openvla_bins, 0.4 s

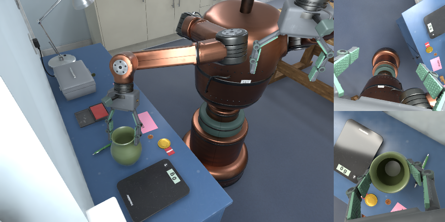R -157 97 821, -8 92 40, -97 -16 18, 87. L 308 -97 612, 0 73 68, -97 -16 18, 138. Camera 765, 0 -73 -68

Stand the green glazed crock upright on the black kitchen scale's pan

128 114 115 128 128 128 134 128 128 128 128 128 128 255
